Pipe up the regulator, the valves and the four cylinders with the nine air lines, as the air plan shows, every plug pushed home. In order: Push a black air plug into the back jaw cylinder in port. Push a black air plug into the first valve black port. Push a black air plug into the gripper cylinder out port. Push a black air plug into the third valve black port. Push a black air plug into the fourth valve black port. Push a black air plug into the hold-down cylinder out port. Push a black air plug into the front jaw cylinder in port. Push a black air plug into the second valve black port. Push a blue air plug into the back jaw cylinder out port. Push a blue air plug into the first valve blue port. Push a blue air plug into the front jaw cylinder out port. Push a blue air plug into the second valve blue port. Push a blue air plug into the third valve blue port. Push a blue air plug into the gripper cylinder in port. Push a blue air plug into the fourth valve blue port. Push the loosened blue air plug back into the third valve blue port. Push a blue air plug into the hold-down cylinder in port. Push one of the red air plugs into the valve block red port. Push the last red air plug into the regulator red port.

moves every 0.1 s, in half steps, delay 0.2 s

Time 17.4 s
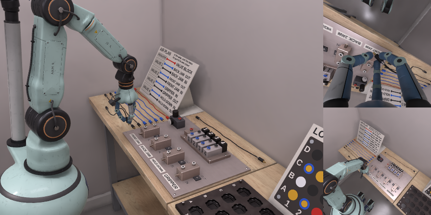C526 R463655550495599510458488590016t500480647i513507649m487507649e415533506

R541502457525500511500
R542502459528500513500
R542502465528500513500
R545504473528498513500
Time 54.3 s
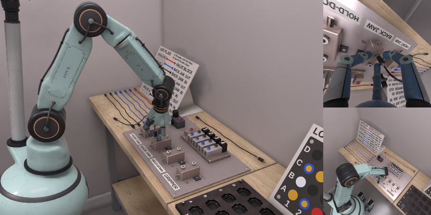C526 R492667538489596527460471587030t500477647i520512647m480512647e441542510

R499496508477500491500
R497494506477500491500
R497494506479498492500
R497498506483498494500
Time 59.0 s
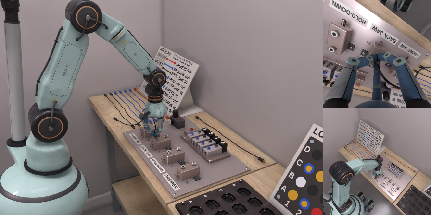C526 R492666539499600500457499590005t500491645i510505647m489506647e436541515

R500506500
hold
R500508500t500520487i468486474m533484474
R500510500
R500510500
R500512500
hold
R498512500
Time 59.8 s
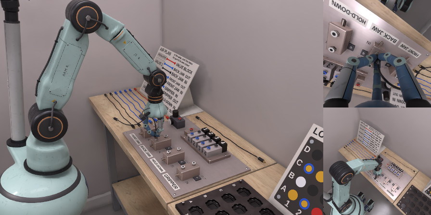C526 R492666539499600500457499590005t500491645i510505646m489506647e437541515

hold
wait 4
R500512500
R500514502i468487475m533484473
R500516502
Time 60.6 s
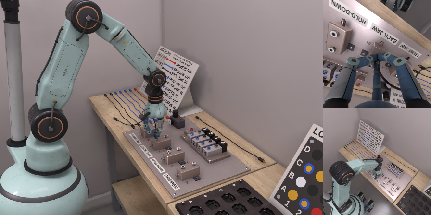C526 R492667539500600501457499590005t500491645i510505646m489506647e437541515

Rt500522486i470483475m531482475
R498516502
hold
R498516500
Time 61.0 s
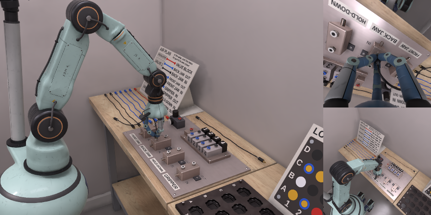C526 R492667539500600501457499590005t500491645i510505646m489506646e437542515

hold
hold
hold
hold
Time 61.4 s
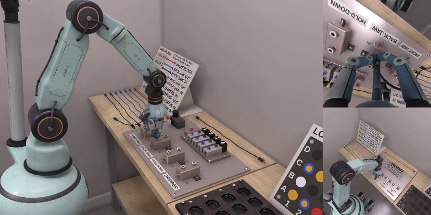C526 R492668539500600500457499590005t500490645i510504646m489505646e437542515

hold
R500512500
R500514500
hold
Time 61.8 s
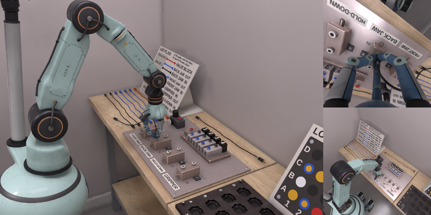C526 R492668539500600500457499590005t500490645i510504646m489505646e437542515

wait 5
R500510502
R500508502
R500506502
R498502500
R498498500
hold
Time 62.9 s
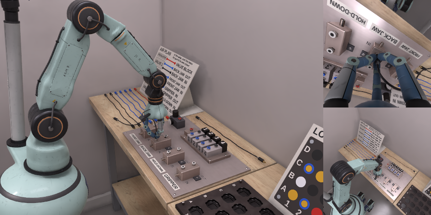C526 R492668539499600500457499590005t500490645i510504646m489505646e437542515

R500496500
hold
hold
hold
hold
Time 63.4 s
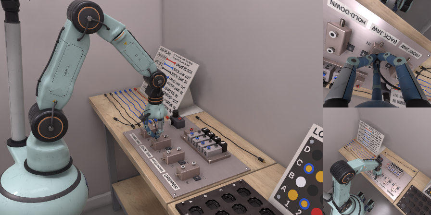C526 R492668539499600500457499590006t500490645i510504646m489505647e437542515

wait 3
R500494500
hold
hold
Rt500517489i476487483m525487482
Rt500506497i491495495m509495495
R498496500t500499500i501500500m499500500
Rt500497500i502502500m497501500
Rt500496500i504503500m496502500
Rt500492500i507505499m494505499
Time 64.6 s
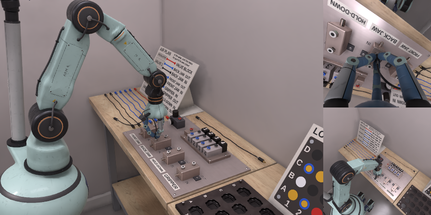C526 R492667539499600500457499590010t500487646i512505647m487506647e437542515

Ri506505499
Ri503503500m497503500
Rt500499500
Rm501500500
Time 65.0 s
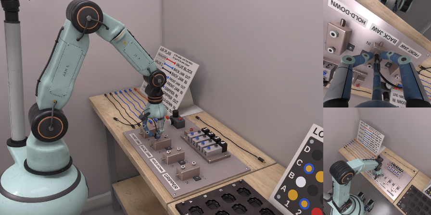C526 R491667539499600500457499590024t500480646i517510646m482510647e437541515

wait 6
R502504500
hold
hold
hold
R500484500
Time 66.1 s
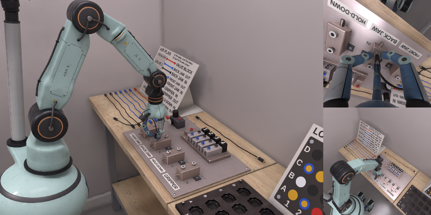C526 R492668539499600500457499590024t500480646i517510646m482510647e437542515

R500466500
R500450500500502500500
R498440500500506500500
R489436505500514500500
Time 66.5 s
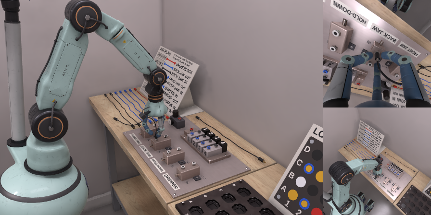C526 R492663539499600500458499591024t500480646i517510646m482510647e433540513

R479438508500524500500
R467444512500526500500
R459450513500526500500
R463464512500520502500
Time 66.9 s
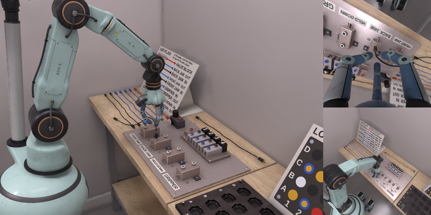C526 R489649540500600500470500595024t500480646i517510646m482510647e423535509

R475478509500512502500
R489492505
R496498502
hold
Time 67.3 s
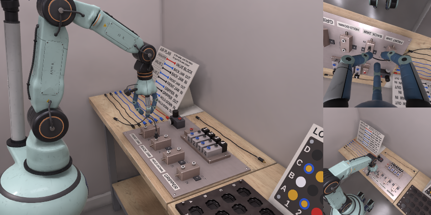C526 R482642543500600501482500598024t500480646i517510646m482510647e417534507

hold
hold
R491500513500506504500
R479500531503510506500
R467502548507514509500
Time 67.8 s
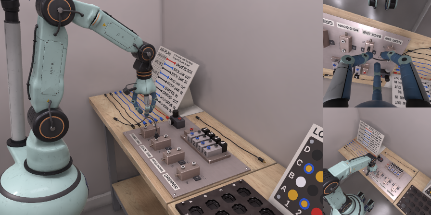C526 R481642544499600501483499599024t500480646i517510646m482510647e417534507

R460504557509516511500
R459504561510518513500
R461504563510518515500
R461504565510520515500
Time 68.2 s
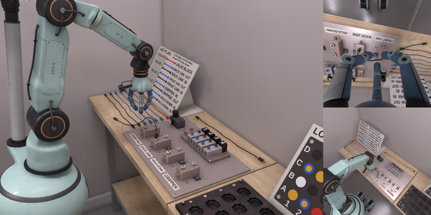C526 R473643555492599506495493600024t500480646i517510646m483510647e418534508

R459504565510520515500
R457504565512520515500
R457504563512522517500
R457504565512524517500
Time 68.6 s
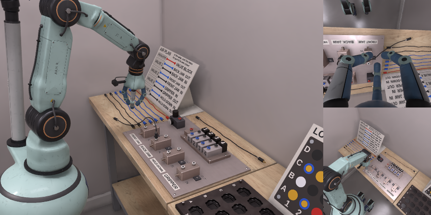C526 R465644568484598513509488599024t500480646i517510646m483510647e420535512

R459508567512522517500
R461514565516516518500
R465518562518512520500
R470530558520506520500
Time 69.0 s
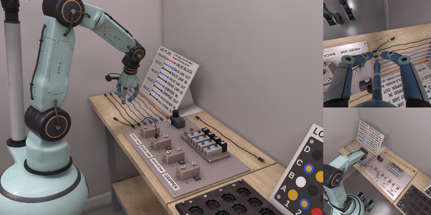C526 R455645582475594524526482595024t500480646i517510646m483510647e423537516

R472540555520502520500
R476552553520500518500
R479558549520500518500
R483566542520500518500
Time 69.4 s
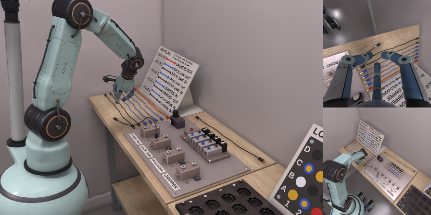C526 R448652595463585537533475591024t500480646i517510646m483510647e430541524

R488568536520502518500
R491572527522502520500
R494572519522500520500
R499558510520500516500
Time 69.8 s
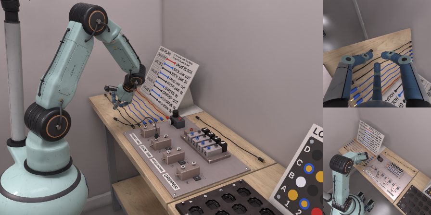C526 R443668605451571550538466586024t500480646i517510646m483510647e441552536

R498540504513502511500
R498522500507502505500
hold
hold
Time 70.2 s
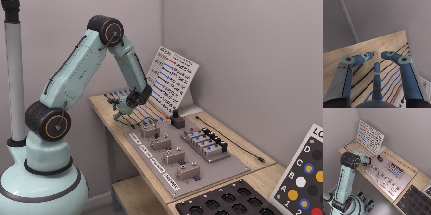C526 R443676606445562556541461582024t500480646i517510646m483510647e449561541

hold
hold
R498504500
R496508502
R496512504
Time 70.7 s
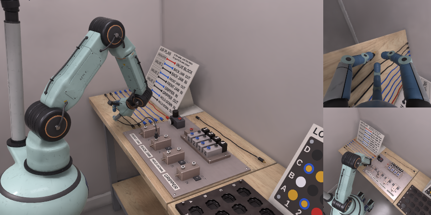C526 R443677606445561557541461582024t500480646i517510646m483510647e450561542

R497516506
R495520507500502500500
R494520505
R496516502
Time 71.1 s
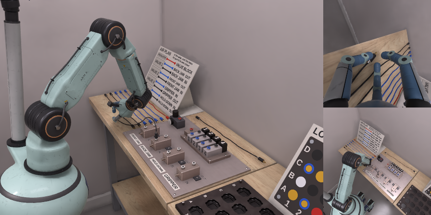C526 R442680607445561557542461582024t500480646i517510646m483510647e450563544

R498510502
R498506500
R500504500t500499501
Rt500498501m499499500
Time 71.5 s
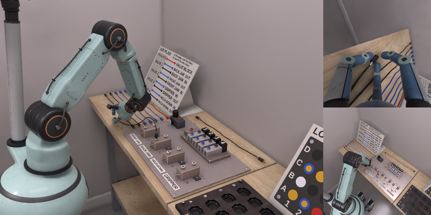C526 R441683608446561557542461582023t500481646i517510646m483511646e451565545

hold
Rt500497501
Rt500496502
Rm498499501
hold
Rt500507501m507496501
Rt500508502m506495501
Rm506495500
Rt500504501m506494500
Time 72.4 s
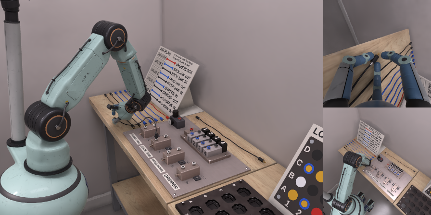C526 R441683608446561557542461582017t500486647i517510646m487508648e451565545

Rt500503500m505493500
Rm505492499
Rm507490497
hold
